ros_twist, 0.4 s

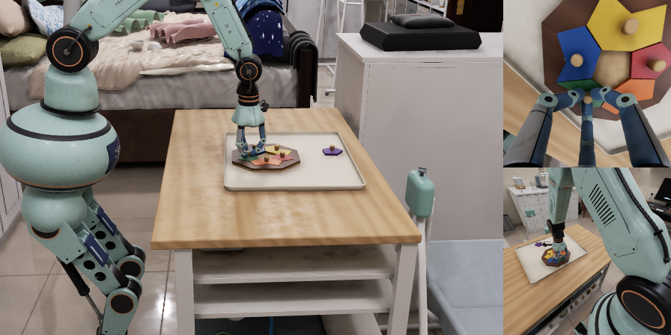R 451 -13 33, -1 1 -100, 41 -91 -1, 10, tips 0 -12 146, 12 7 146, -11 6 146. Base. Camera 368 -1632 661, 5 92 -39, 100 -5 1

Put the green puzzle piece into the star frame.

twist: {linear: {x: 0.000, y: 0.000, z: 0.000}, angular: {x: 0.00, y: 0.00, z: 0.00}}
gripper: {position: 0.019}
thumb: {thumb_x: 0.000, thumb_y: -0.031, thumb_z: 0.008}
index: {index_x: 0.032, index_y: 0.019, index_z: 0.012}
middle: {middle_x: -0.033, middle_y: 0.016, middle_z: 0.011}
cmd_vel: {linear: {x: 0.000, y: 0.000}, angular: {z: 0.000}}
